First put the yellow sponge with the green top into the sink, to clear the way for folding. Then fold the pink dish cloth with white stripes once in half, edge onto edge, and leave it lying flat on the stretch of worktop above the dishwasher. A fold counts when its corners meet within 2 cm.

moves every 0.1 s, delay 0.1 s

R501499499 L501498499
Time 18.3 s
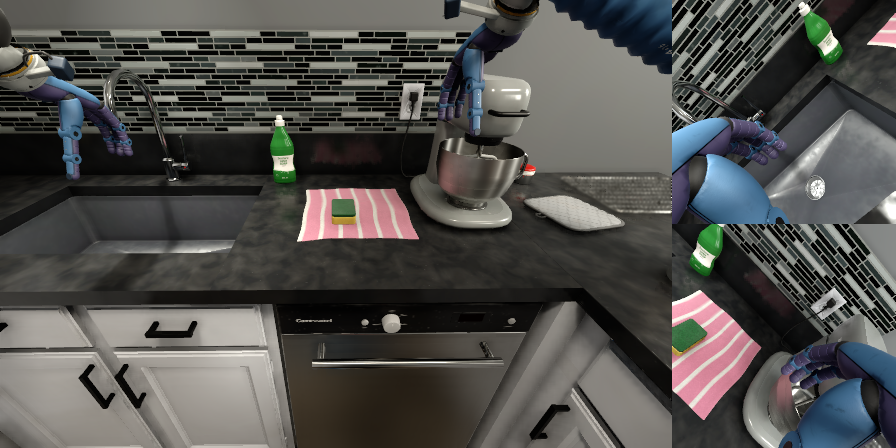C531 R560525386500600500499500600116t515473639i523611642m506611642r489611637e659527312 L393542383500600500501500400117t515527639i523389642m506389642r489388637e330568290

L502499500
L507500502499503500500
L514503506498507500500e506500510
L523507512497511500500e509498515
L532510516496516500500e513498521
L542513520495520499500e518497527
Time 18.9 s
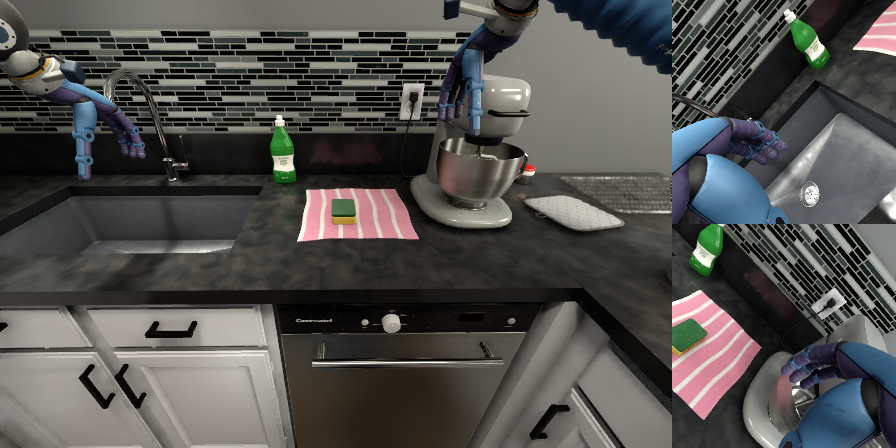C531 R560525387500600500499500600116t515473639i523611642m506611642r489611637e659527313 L399545386500600497492497400117t515527639i523389642m506389642r489388637e332568293

L550515522495523499500e521495530
L557516523495526499500e525492534
L564518524495529498500e529490537
L570518524496530497500e533486539
L574517523497530497500e536485538
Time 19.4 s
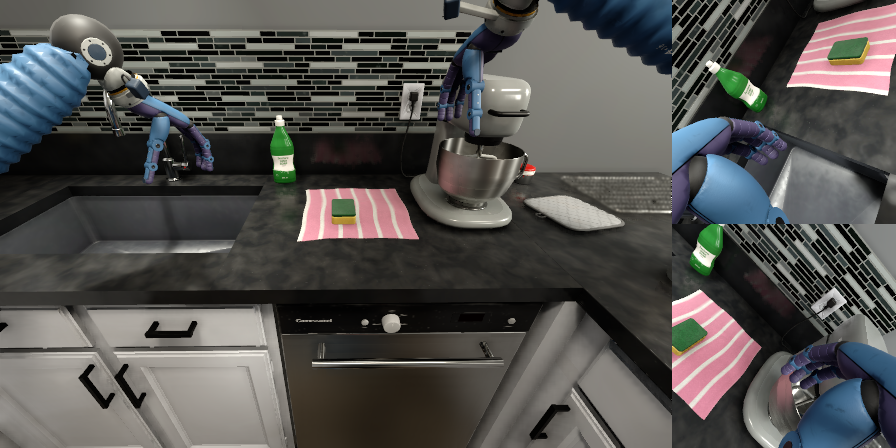C531 R560525386500600500499500600116t515473639i523611642m506611642r489611637e659527312 L425554398498599487450488414117t515527639i523389642m506389642r489388637e344563309

R501498498 L576518521498530496500e539481538
L576517520498529495500e541477536
L574517518499527495500e543476534
L571515517501525495500e545474532
L567514517502522495500e545472528
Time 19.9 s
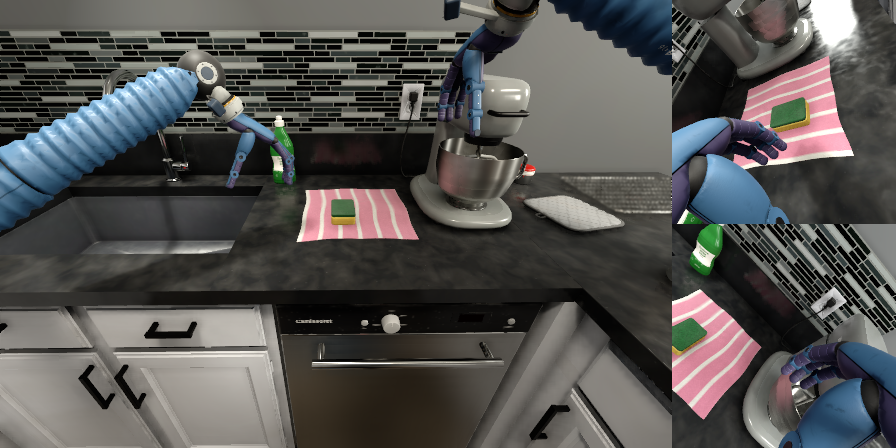C531 R560525386500600500499500600116t515473639i523611642m506611642r489611637e659527312 L460563408496598483415488449117t515527639i523389642m506389642r489388637e364552328

L561513516503519495500e544473525
L554510516505516496500e543472521
L546510516505514496500e539475516
L540503515506512496500e538473514
Re499506503 L532507513506509498500e533481511
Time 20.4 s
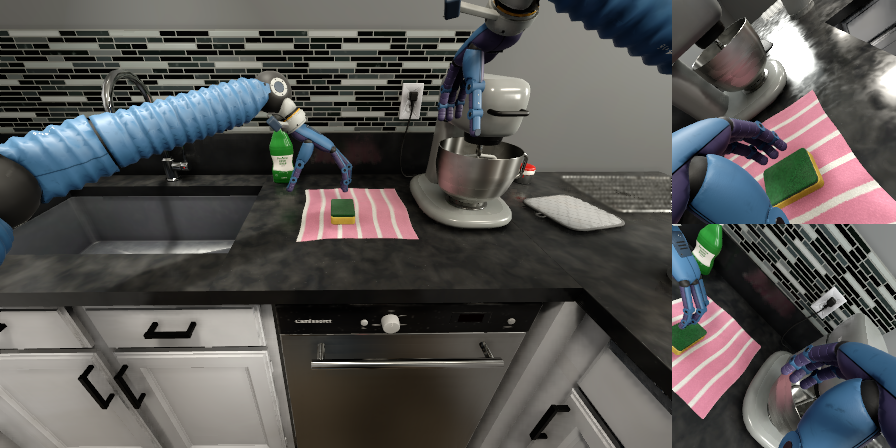C531 R560525386500600500499500600116t515473639i523611642m506611642r489612637e658527312 L495571419498599490401496485117t515527639i523389642m506389642r489388637e386536339

L526503513506507498500e529483508
L519500511505505498500e525486507
L513500508504503499500e520492506
L508500505503502499500e515496505
L503498503
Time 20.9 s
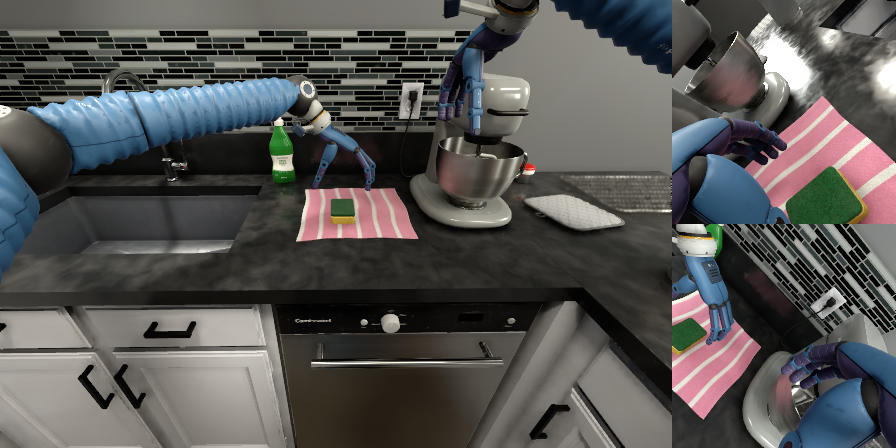C531 R560525386500600500499500600116t515473639i523611642m506611642r489612637e658528312 L509573426499600498400499497117t515527639i523389642m506389642r489388637e398526343

hold
hold
hold
hold
hold
hold
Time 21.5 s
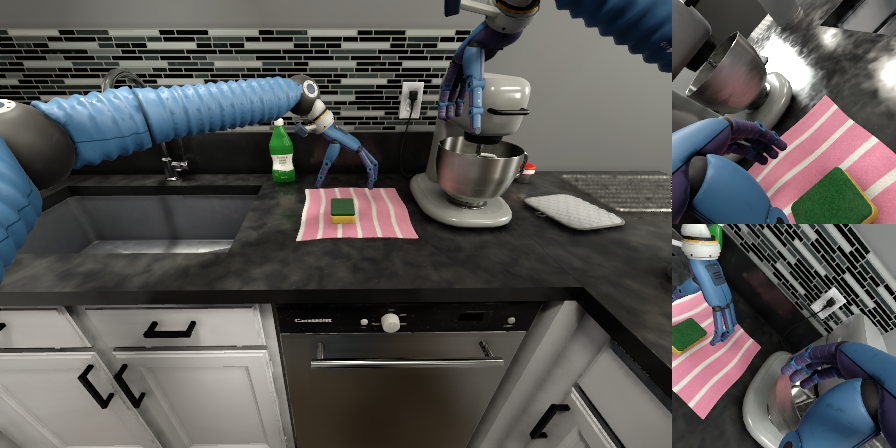C531 R560524386500600500499500600116t515473639i523611642m506611642r489612637e658527312 L510573427500600500400500498117t515527639i523389642m506389642r489388637e400524343

L498497498
L498497497
hold
hold
hold
L499506500t500498501i500503500m500502500r500502500
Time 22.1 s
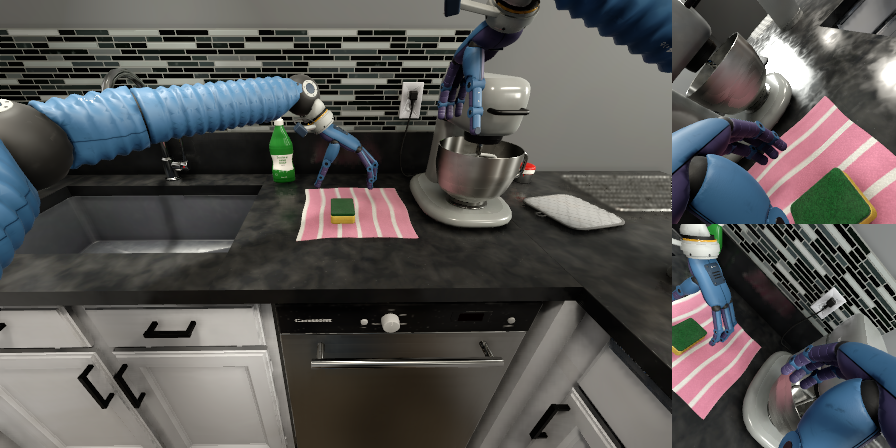C531 R560524386500600500499500600116t515473639i523611642m506611642r489612637e658527312 L509573426500600500400500498117t515527639i523389642m506389642r489388637e399524343

L498515500t500495502i500506500m500506500r500506500
L497522501t500492502i500509500m500509500r500509500e503514505
L497523501t500490502i500510500m500510500r500510500e503514505
L498524501t500490502i500510500m500510500r500510500e503514505
L498525500t500495500i500505500m500505500r500505500
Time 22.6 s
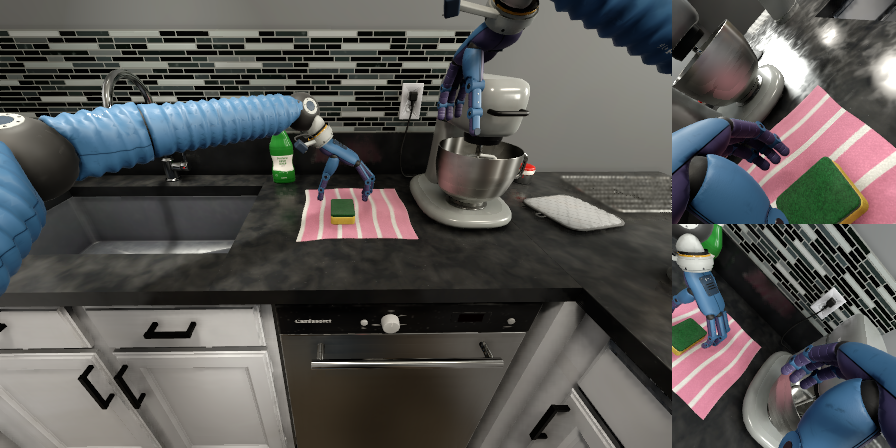C531 R560525386500600500499500600116t515473639i523611642m506611642r489612637e658528312 L509583427500600499400500498101t515516642i523401642m506400642r490400637e399528344

L498521501501501500500i500505500m500505500r500505500
L498517500t500499500i500503500
L499509499500500500500t499499502
Lt500497502i500501500
L499498499t500491502i500506500m500504500
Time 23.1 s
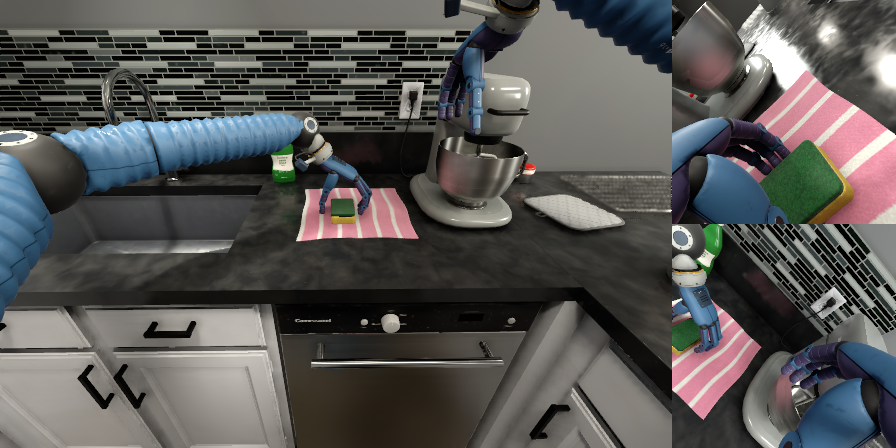C531 R560525386500600500499500600116t515473639i523611642m506611642r489612637e658528312 L509593428500600500400500498091t515512643i523407642m506407642r490406637e398534344

Lt500500501i501500500m500501500
Lt500500499i500499500
Lt500501497i500502500m500502500r500504500
Lt500494498i500508500m500507500r500507500
Lt500491500i500511500m500510500r500509500
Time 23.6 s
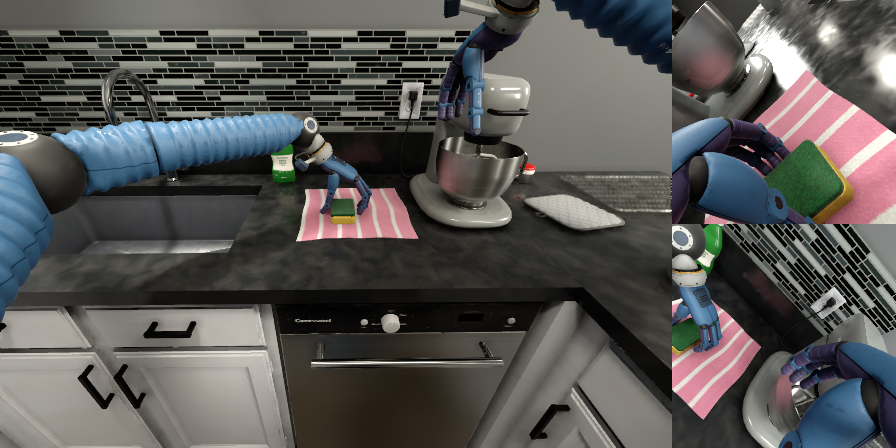C531 R560525386500600500499500600116t515473639i523611642m506611642r489612637e658528312 L509593428500600500400500498085t515510642i523411642m506410642r490409637e398534345

Lt500490501i500511500m500511500r500510500
Lt500491501i500505500m500505500r500510500
Lt500490501i500505500m500505500r500505500
Lt500495501i500504500m500505500r500504500
Li500503500m500502500r500505500
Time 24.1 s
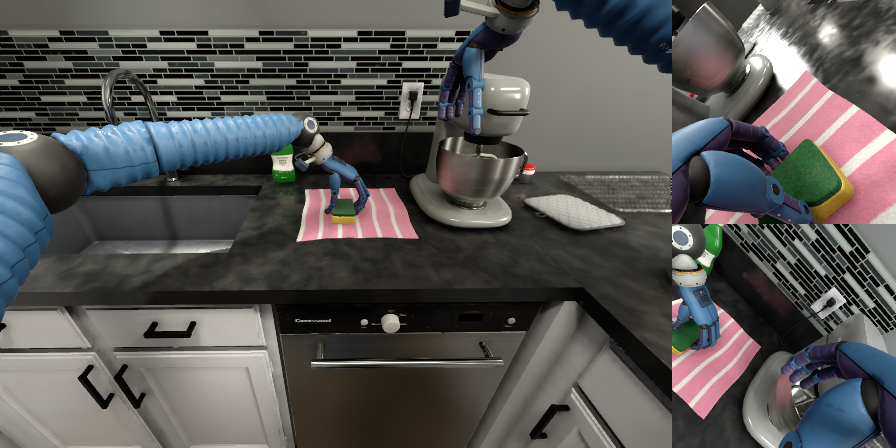C531 R560525386500600500499500600116t515473639i523611642m506611642r489612637e658528312 L509592428500600500400500498062t515497643i523421643m506420642r490420638e398534345

Lt500494501i499505499m500503499r500507500
Lt500489502i499507499m500504499
L499493499t500488502i499507499
L499484499t500489502i500507499m500504499r500504500e505496501
L495472499500499500500t500490501i500507499m500504499r500504500e503488499
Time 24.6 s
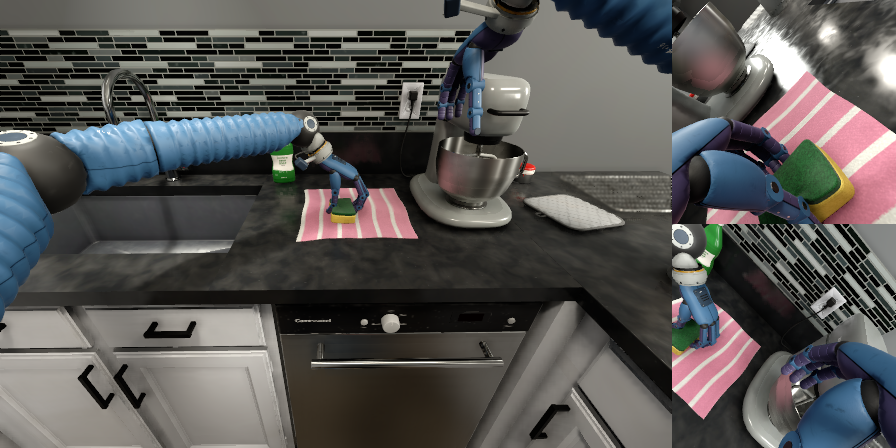C531 R560525386500600500499500600116t515473639i523611642m506611642r489612637e658528312 L509592428500600500400500498055t515494644i523424642m506423642r490425638e398534344

L488464500500496500500t500492501i500506499r500505499e498484496
L477461502500493500500t500495501m500503500e489482491
L464468503500491500500t499496500i500503499r500505499e481487489
L454480505500491500500t499497500i500503500e475495488
L448490507500491500500t499498500i500502500m500501500e472500487
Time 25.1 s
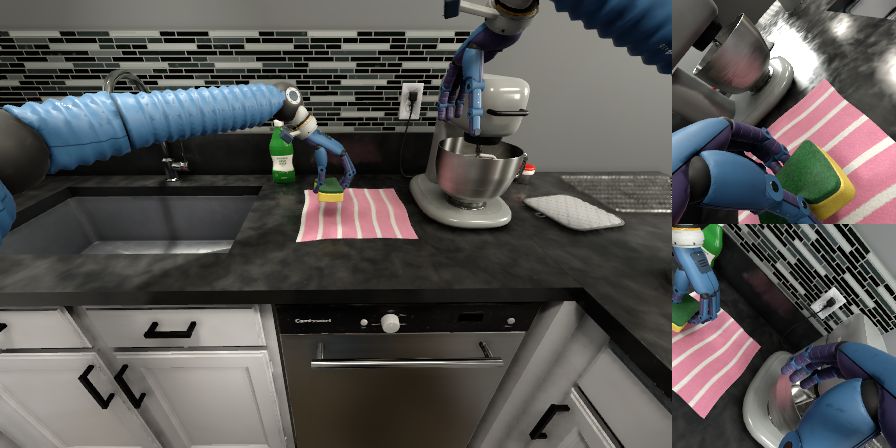C531 R560525386500600500499500600116t515473639i523611642m506611642r489612637e658528312 L497575430500600500401500488052t515493644i523427642m506426642r489429638e392525340

L446499507500491500500i500502500e471503486
L445500507500491500500t500498501e472504486
L446499507500491500500i500502500e474504486
L446499506500491500500e475505486
L445500506500491500500t500495500e476506486
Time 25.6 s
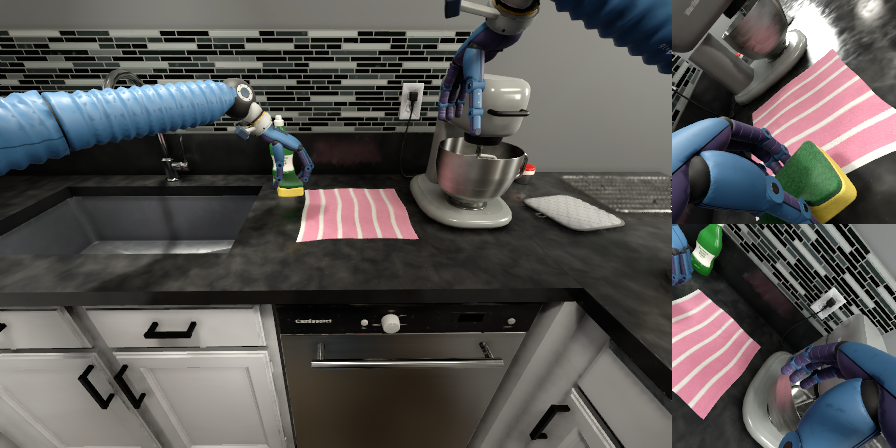C531 R560525386500600500499500600116t515473639i523611642m506611642r489612637e658528312 L469575434500600500404500472055t515496644i523426643m506426642r489429638e376524331

L445500507500491500500t500492501i499504499m500502500e478505486
L446500507500491501500t500491501m500502499e480505486
L446500506500491501500t499493501i500504499e482506488
L446500506500491500500t499495500i500503499e483505488
L446500507500491500500t499497500m500501500e485505489
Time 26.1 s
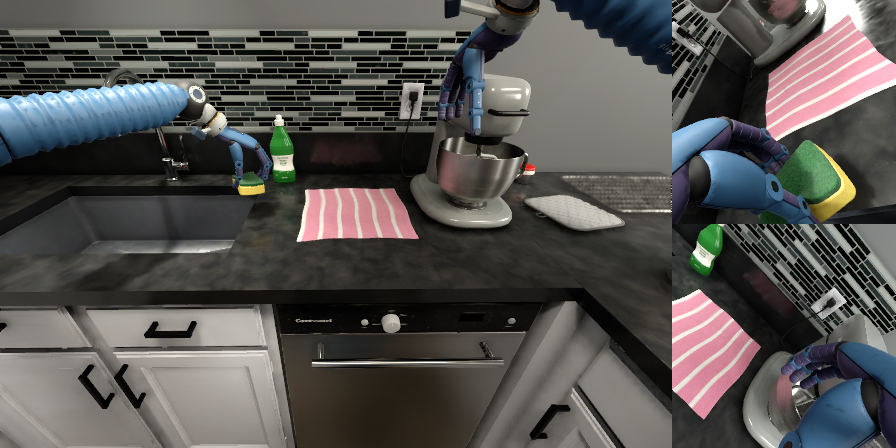C531 R560525386500600500499500600116t515473639i523611642m506611642r489612637e659528312 L441576438500600500410500456053t515494644i523426642m506426642r489429638e363525323

L447498507500491500500i500502499e486506489
L449499506500492501500t499498500i500502500e489507492
L457499505501493501500m500501500e492505495
L469500503500495501500i500502500e495506496
L482497502500497500500t500498500e499503499
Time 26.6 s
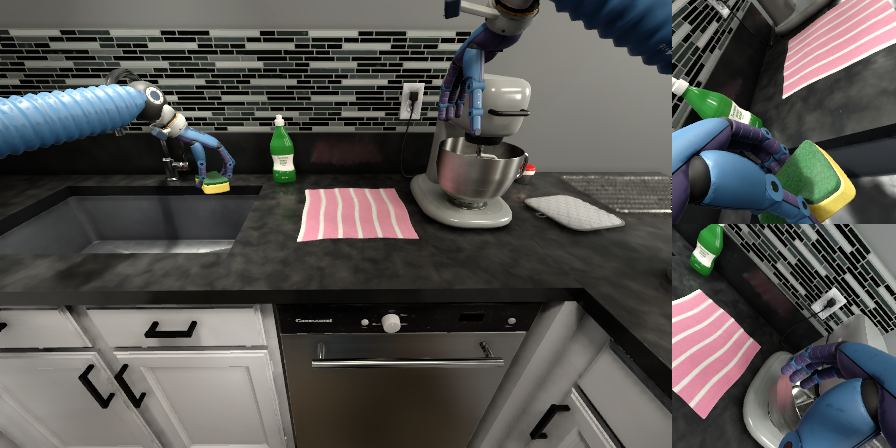C531 R560525386500600500499500600116t515473639i523611642m506611642r489612637e659528312 L415577442500600500417500444054t515494644i523425643m506426642r489429638e354528316

L493498500
hold
Lt499498500
hold
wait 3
L503497499
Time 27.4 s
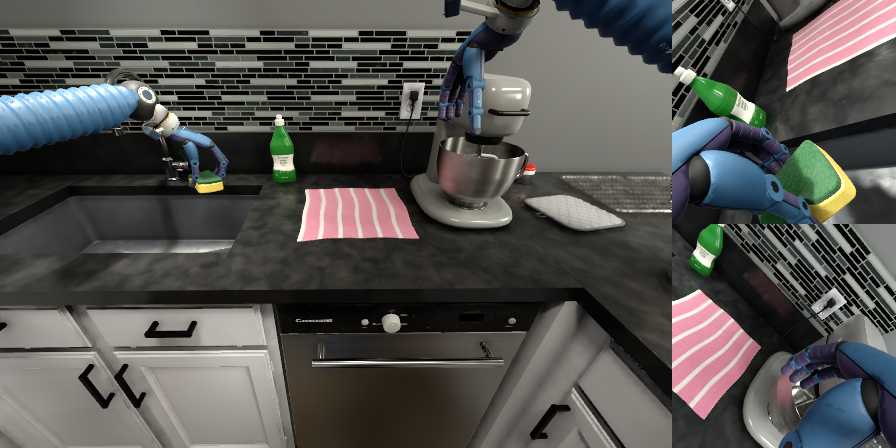C531 R560524386500600500499500600116t515473639i523611642m506611642r489612637e659528312 L412576442500600500418500442055t516495644i523425643m506425642r489429638e353528315

hold
hold
hold
Rt500502501i500498500m500498500r500498500 L500508499
Rt500505502i500494500m500494500r500494500 L501520499500499501500
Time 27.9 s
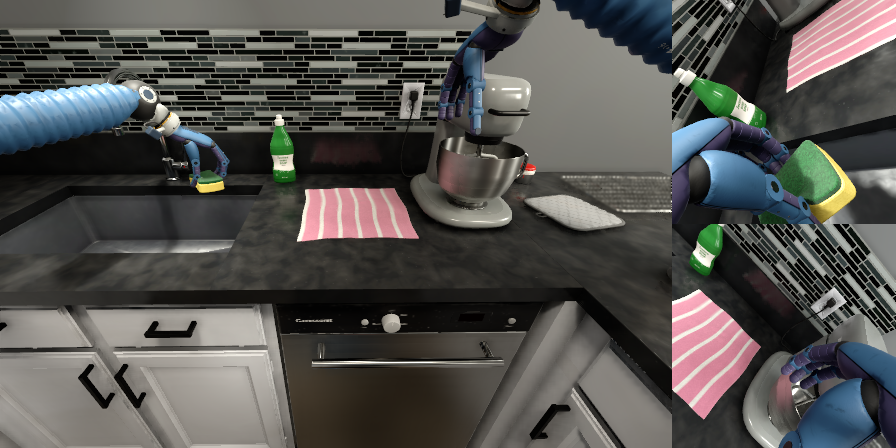C531 R560524386500600500499500600116t515473639i523611642m506611642r489611637e659528312 L413576442500600500418500442055t516495644i523425643m506425642r489429638e353528315

Rt500508502i500491500m500491500r500491500 L501534499499499502500e503515508
Rt500510502i500490500m500490500r500490500 L501543500498500502500e505516509
Rt500510502i500490500m500490500r500490500 L501548500498500502500e506519511
Rt500507502i500490500m500490500r500490500 L501551499498500503500e506521510
Rt500510500i500490500m500489500r500489500 L501552499499500503500e506522510
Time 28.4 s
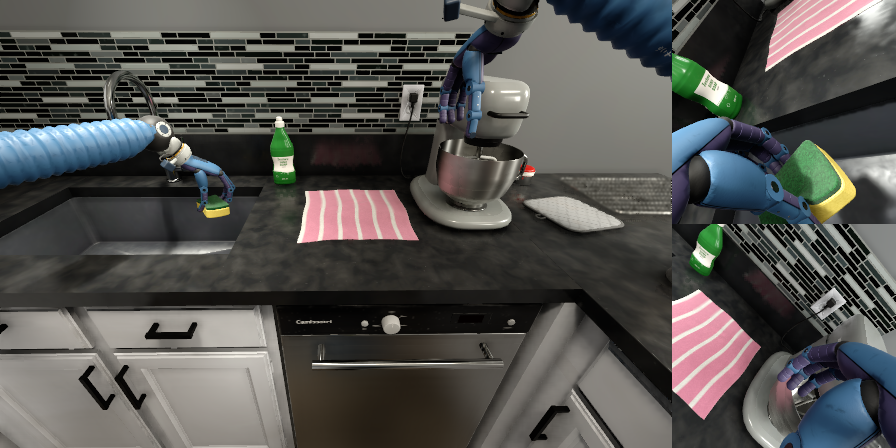C531 R560525386500600500499500600095t515486642i523596642m506597642r490597637e659528312 L413598442497600497419495442055t516495644i523425643m506425642r489429638e354534317

Rt500507499i500490500m500489500r500489500 L500551499499500503500e507522511
Rt500505499i500489500m500489500r500490500 L501549499499500503500e509521512
Rt500504500i500489500m500490500r500490500 L501552499498500503500e511524513
Rt500508499i500489500m500490500r500490500 L501551500498500502500e512523513
Rt500509500i500490500m500490500r500489500 L501548499499500502500
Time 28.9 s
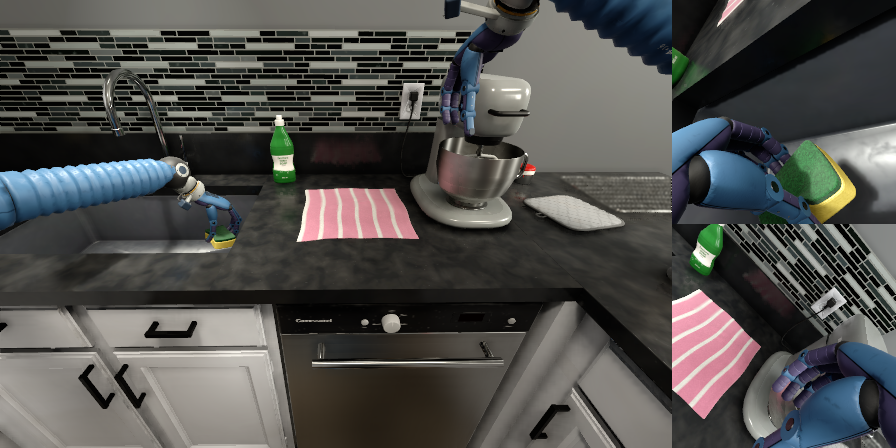C531 R560525386500600500499500600069t515495643i523578642m506579642r490580637e659528312 L413626442491599493419489442055t516495644i523425643m506425642r489429638e356545321

Rt500507501i500490500m500489500r500489500 L501540499499500502500
Rt500508501i500490500m500489500r500489500 L501530499499500502500
Rt500509501i500495500m500495500r500495500 L501521499
Rt500510501i500495500m500495500r500495500 L500517499e507511506
Rt500511500i500496500 L500515499e507510506
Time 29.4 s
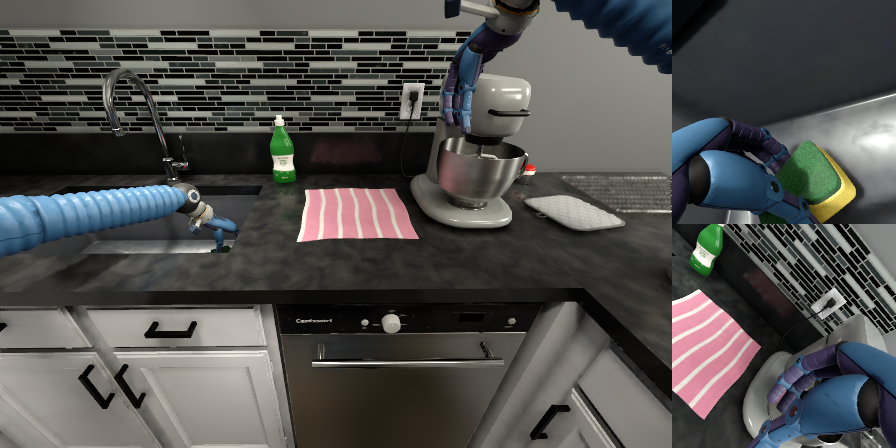C531 R560525386500600500499500600042t515507644i523565642m506564642r490565637e659528312 L413644442489599491420486442055t516495644i523425643m506425642r489429638e359553324

Rt500511500i500497500m500497500 L500513499e506509504
Rt500503500i500497499m500498499 L500507499
Rt500513501i499492497m500495498
Rt500502500i500501500m501500500
Rt500507500i500499500m500499500
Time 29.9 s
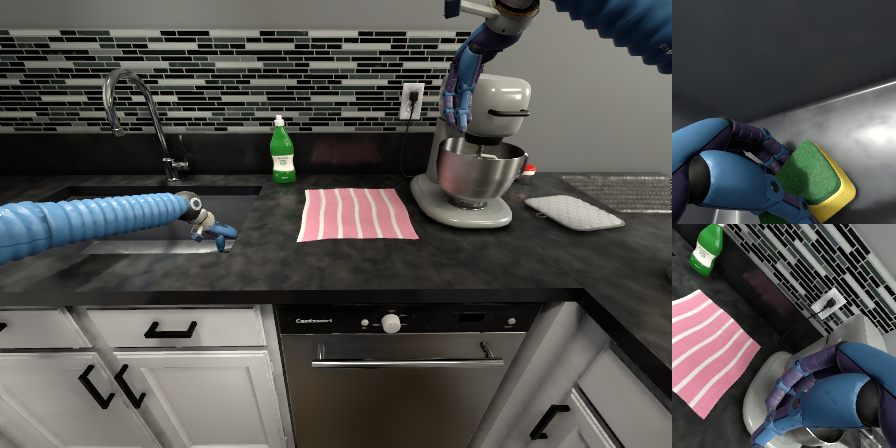C531 R560525386500600500499500600018t515524645i522556640m506559641r490562637e659528312 L413650442489599492420486442055t516495644i523425643m506425642r489429638e360556325

Rt500497499i501504502m500502501
Ri500502501
hold
R501497498 L499498499
R501496497m500501500
hold
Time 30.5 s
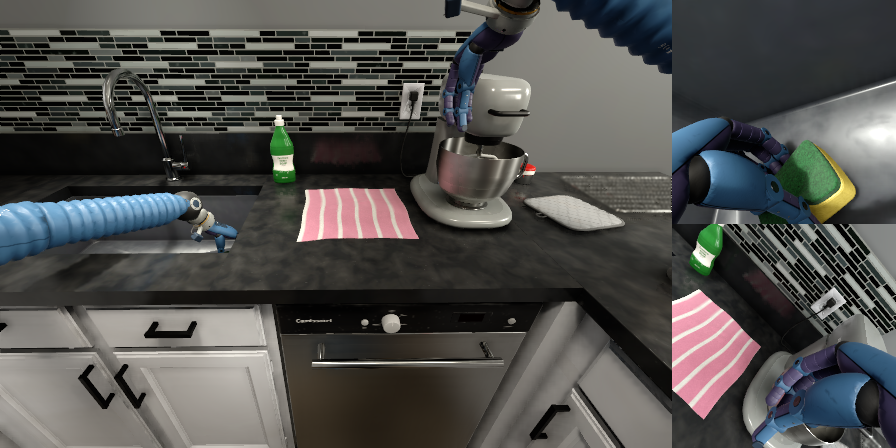C531 R560525386500600500499500600022t515523644i523561642m506560642r490562637e659528312 L413650442489599492420486442055t516495644i523425643m506425642r489429638e360556325

hold
R500499499
hold
Lt499500501i500500499m500499500r501500500
Lt499507502i500492500m500491500r500490501
Lt499514501i500484500m500484500r500484501
Lt500514499i500484500m500483499r500484500
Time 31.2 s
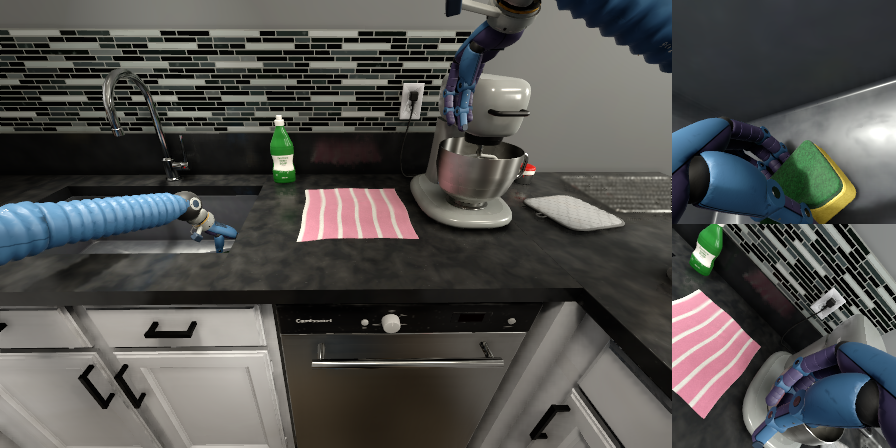C531 R560524386500600500499500600023t515523644i523561642m506561642r490562637e659528312 L412650442489599492420486442066t515500645i523420643m506419643r490422639e360556325

Lt500513497r500485498
Lt500505499m500496500
L501492499r500496499
L500482499t500499500
L500468499t500499500
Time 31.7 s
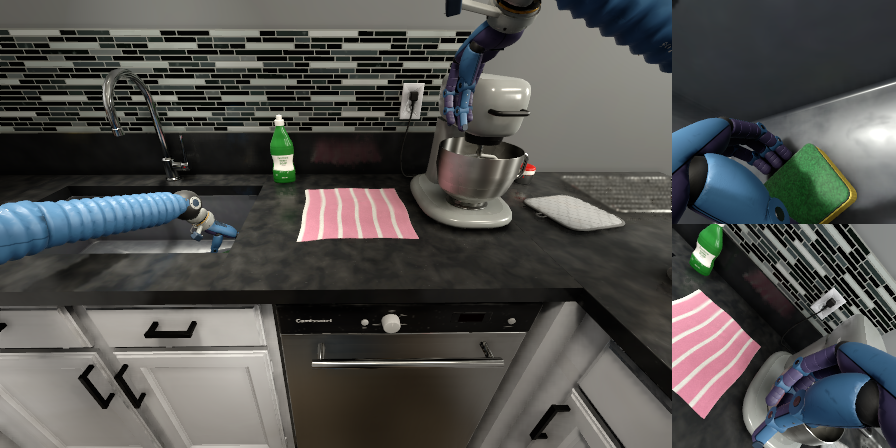C531 R560524386500600500499500600023t515523644i523561642m506561642r490562637e659528312 L413648442489599491420486442092t515513644i523406642m506406642r489405637e360555325

L500457499501499499500e498483498
L500450498502497499500e496479496
L500445498502496498500e495478494
L500442499502495497500e495478493
L499443499502494497500e495479492
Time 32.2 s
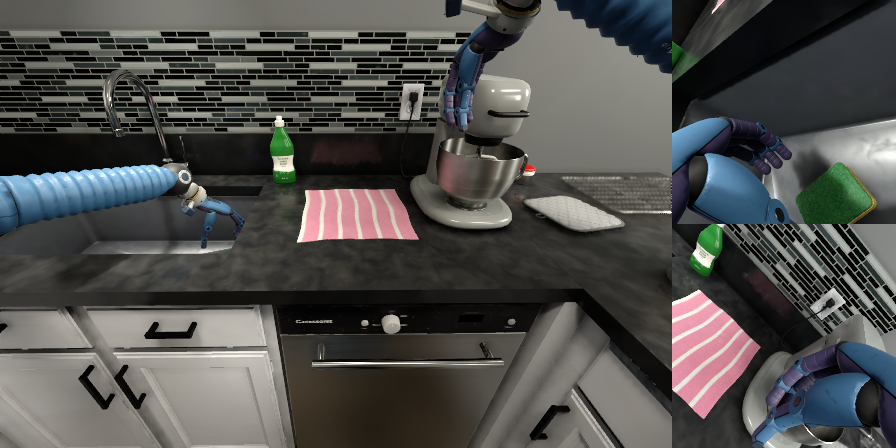C531 R560524386500600500499500600023t515523644i523561642m506561642r490562637e659528312 L412628442491599494421489439091t515512644i523406642m506406642r490405637e356545321

L500443499502494497500e495481491
L500441499503495497500e496481492
L499442498503495497500e497480492
L500445498502495497500e500481495
L500454499502496497500e501487498
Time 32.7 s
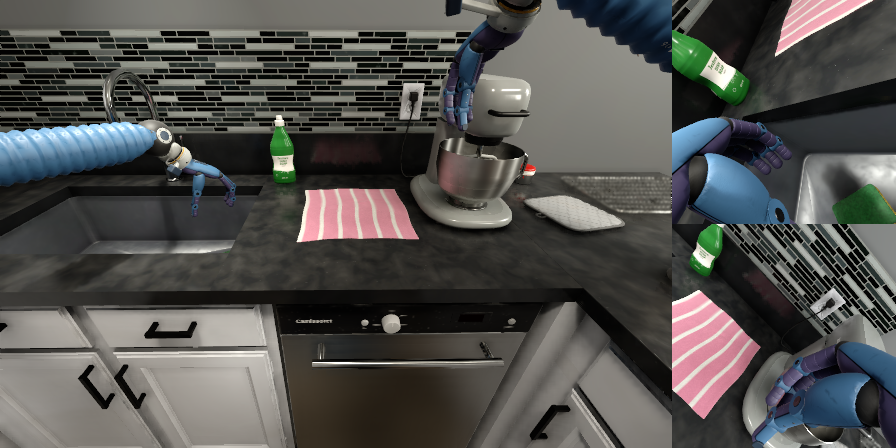C531 R560524386500600500499500600023t515523644i523561642m506561642r490562637e659527312 L412598442497600498428496431091t515512644i523406642m506406642r490405637e352532315

L500462500502497498500e502487498
L500477498501498499500e503494502
hold
hold
hold
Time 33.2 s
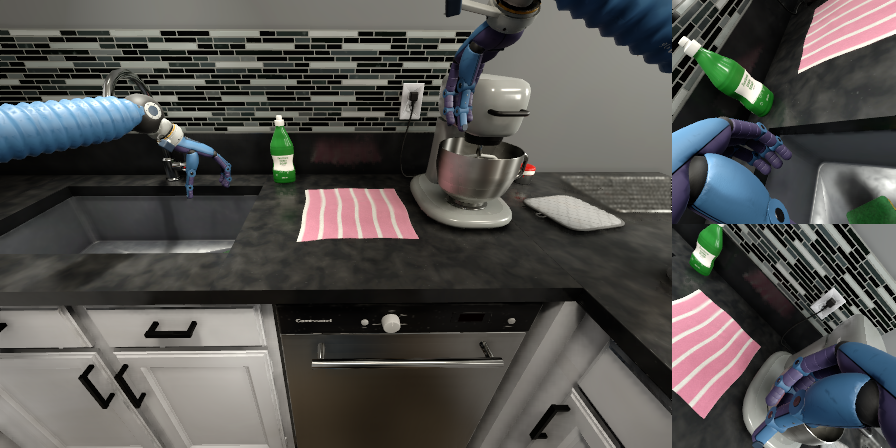C531 R560524386500600500499500600023t515523644i523561642m506561642r490562637e659528312 L412582442500600500431500428091t515512644i523406642m506406642r490405637e351527312

hold
R499508501 L508494494500497500500i500501500m500502500r500502500
R498519504 L517490488500494500500t500494498i500505500m500505500r500506500
R497527507499500500500 L528487482500491500500t500491499i500508500m500508500r500509500
R496529508 L536486478499489501500t500490499i500510500m500510500r500510500e505478496
R495531508 L542487474499487501500t500495500i500510500m500511500r500510500e509471497
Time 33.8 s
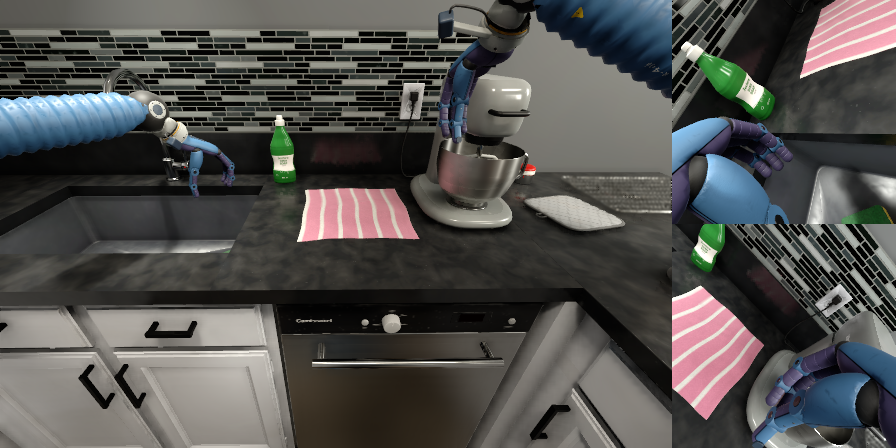C531 R559530387500600500499500600023t515523644i523561642m506561642r490562637e659531313 L417580439500600500435500424083t515507643i523410642m506409642r490409637e351523310

R496531508 L545490472499486500500t500495498i500511500m500511500r500510500e511471498
R496531508499499500500 L545493471499486500500t500495499i500511500m500510500r500510500e514472500
R496531508 L545496472499487500500t500495500i500511500m500510500r500511500e517472502
R495532509 L545498472500487500500t500493501i500510500m500510500r500511500e520472504
R495531508 L545498471499486500500t500491501i500506500m500511500r500510500e519482508
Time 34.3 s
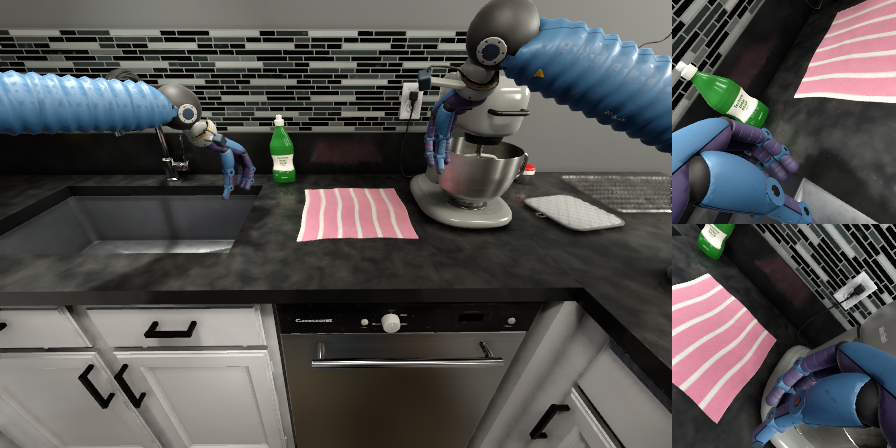C531 R557547392500600498498502600023t515523644i523561642m506561642r490562637e659538315 L439576426500600498456498410058t515499643i523427642m506427642r490426637e355506308

R495531508499500501500 L545498471499486501500t500489501i500506500m500506500r500504500e518492512
R495531508 L544499472499486501500t500489501i500505500m500504500r500503500e522490514
R495531509 L545498472499486500500t500489501e528482513
R495530508500500500500 L544498472499486500500t500496500i499504499m500502499e531478512
R496527506 L542499472499487500500t500487501i499508497m500504498e533480513
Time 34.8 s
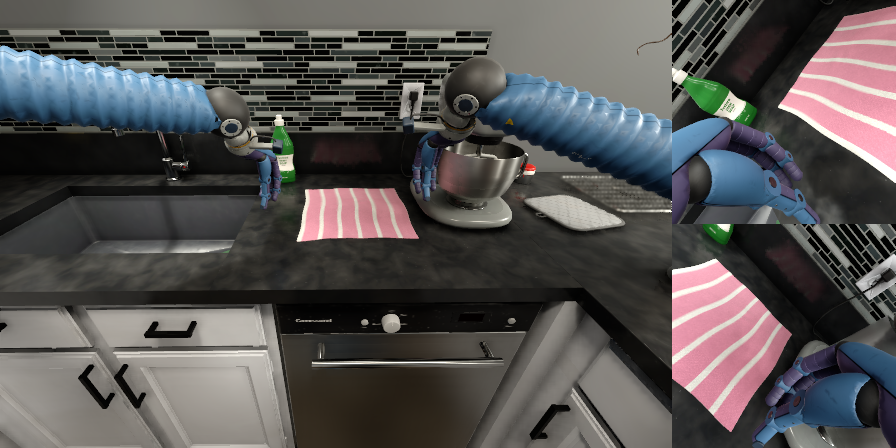C531 R554566398500600496498504600023t515523644i523561642m506561642r490562637e658546317 L465576410500600497482497402029t515483645i523439642m506439642r490438637e366497311

R496521505 L539498475499488500500t500500499i500499500m500499500e533482513
R497512502500500500500 L530498480500491500500t500501500i500497501m500499501
L521498486500494500500t500503499m500498501
L510498492i500499500
L502498496499499500500
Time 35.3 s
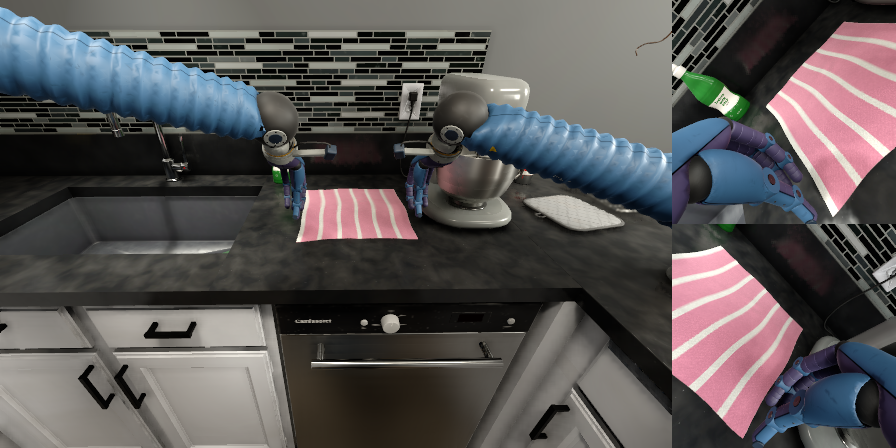C531 R552576400500600496498504600023t515523644i523561642m506561642r490562637e657550318 L483576399500600496501496400025t515479645i523440642m506439642r490438637e379488315

hold
L499499499500500500500
hold
hold
L499498499
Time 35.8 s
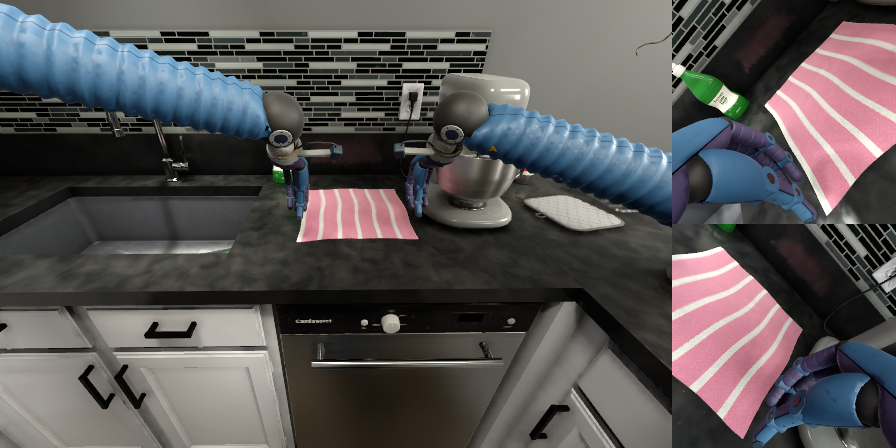C531 R552576400500600496498504600023t515523644i523561642m506561642r490562637e657550318 L484576398500600495502495400024t515478644i523440642m506439642r490438637e380487316

hold
R498498500 L498498499
hold
R498498499 L498498499
hold
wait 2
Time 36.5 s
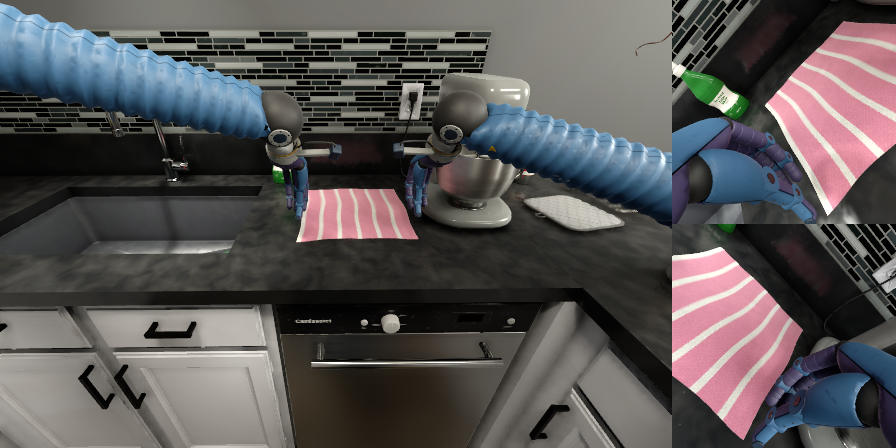C531 R552576401500600496498504600023t515523644i523561642m506561642r490562637e657550318 L484576398500600495502495400024t515478644i523440642m506439642r490438637e380487316

R499508502 L499508502
R500518504 L499518506
R500524506 L499525507e507512513
R500523505 L500524506
R499518503 L500518503
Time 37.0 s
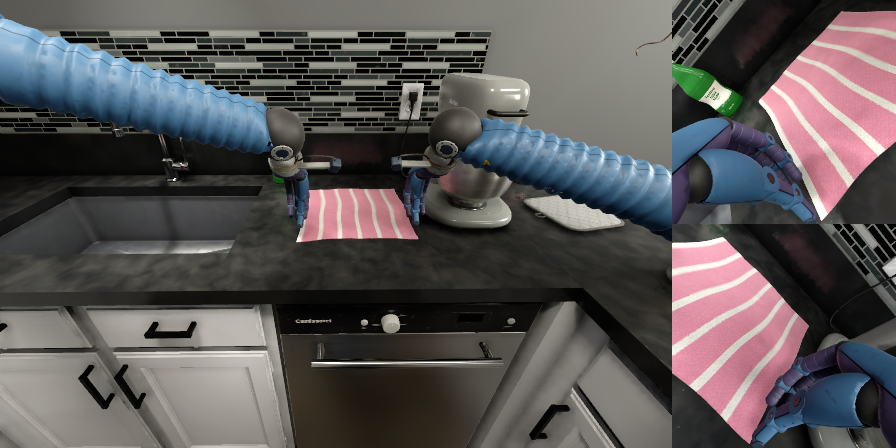C531 R552583402500600496498504600023t515523644i523561642m506561642r490562637e657553318 L483583400500600495502495400024t515478644i523440642m506439642r490438637e381490318

R499513501 L499513501
R499510500 L499511500
R499510499 L499510500
R499510499 L499510500
R499509499 L499509499e504505505
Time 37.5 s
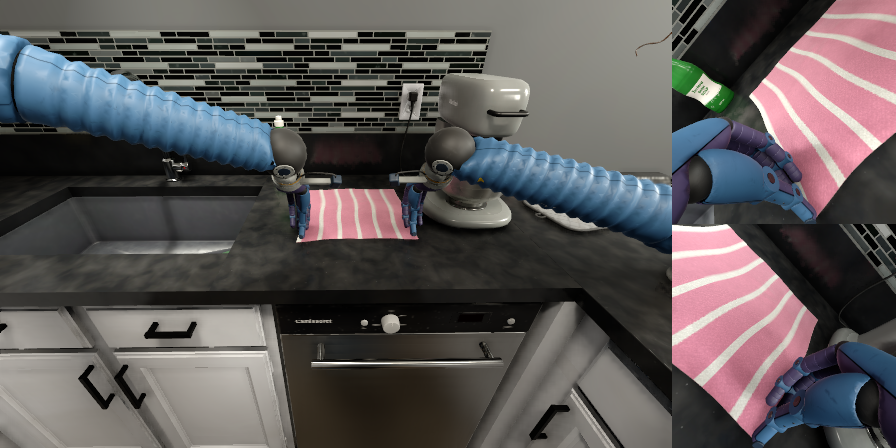C531 R552592404500600496498504600023t515523644i523561642m506561642r490562637e657557318 L484592402500600495502495400024t515478644i523440642m506439642r490438637e382494322

R499505499e499501501 L499506499
hold
hold
R499500499
hold
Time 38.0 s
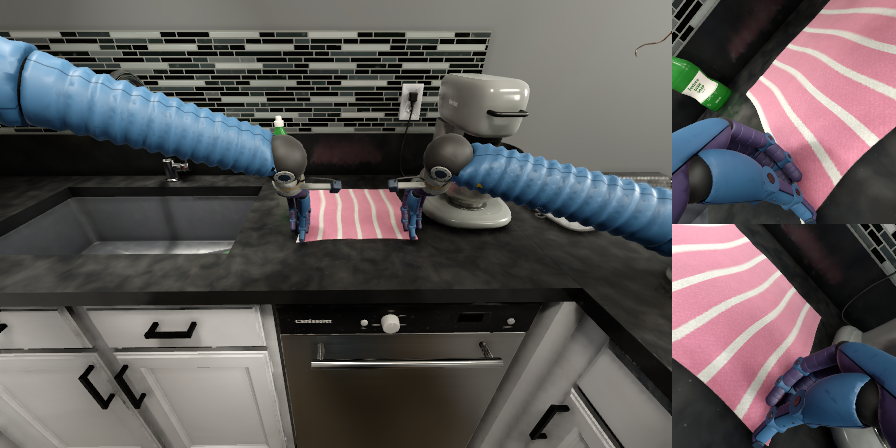C531 R552594404500600496498504600023t515523644i523561642m506561642r490562637e658557318 L484594402500600495502495400024t515478644i523440642m506439642r490438637e383495323

Rt499498500 L499500499
R500500499 L499501499
R499501499t499498500
Lm501499500
Rt500498500 L499502499
Rt500498500
Ri501501500
Rt500501500i501499500m500499500r500498500 Lt500498500m500501500r500501500
Rt500505500i500495500m500495500r500495500 Lt500495500i500504501m499505501r500505500
Rr500495500
Rt500505500i500495500m500495500r500495500 Lt500495500i500504500m500505500r500505500
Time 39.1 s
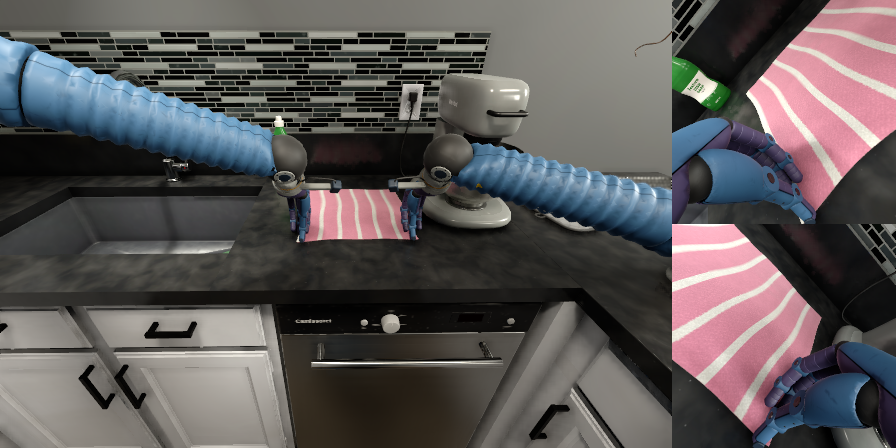C531 R552594404500600496498504600019t514524644i523557642m506558642r490559638e657558318 L484594402500600495502495400020t515477644i523442642m506442642r490441637e383495323

Rt500505500i500495500m500495500r500495500 Lt500495500i500505500m500506500r500505500
Rt500505500i500495500m500495500r500495500 Lt500495500i500505500r500505500
Rt500505500i500495500m500495500r500495500 Li500505500m500505500r500505500
Rt501505500i500495500m500495500r500495500 Lt501495500i500505500m500505500r500505500
Rt501505500i500495500m500495500r500495500 Lt501495500i500505500m500505500r500505500
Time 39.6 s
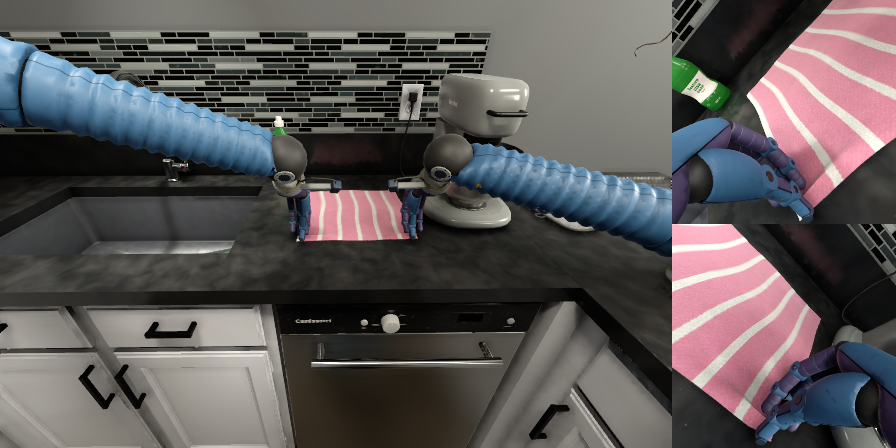C531 R552594404500600496498504600009t514527644i523550642m506551642r490551638e657558318 L484594402500600495502495400010t514474644i523449642m506450642r490448637e383495323

Rt501505500i500495500m500495500r500495500 Li500505500m500505500r500505500
Rt500505500i500494500m500495500r500495500 Lt500495500i500505500m500505500r500505500
Rm500495500r500495500 Li500505500m500505500r500505500
Rt500501500 Lt500499500i500502500m500501500
Rt501507500i498496498m500498499 Lt501492500i499503498m500502498
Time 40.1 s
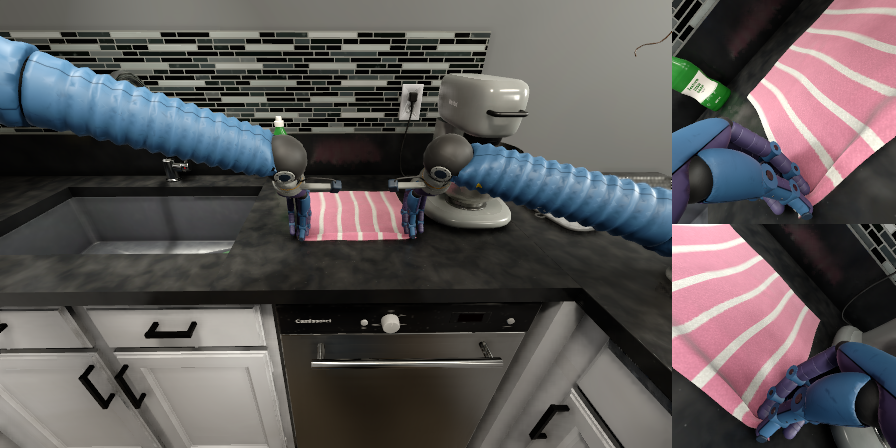C531 R552594404500600496498504600000t514529644i524543643m506544643r490543638e657558318 L484594402500600495502495400000t514472644i523457643m506457643r490456637e383495323

Rt501514499i497493496m499497497 Lt501485499i498506496m500503497
Rt501520498i497491495m499496496 Lt501480499i498507496m500505497
R500499499m500495497 L499500499
R500492499 L499493499
R499484499m500495498 L499485499
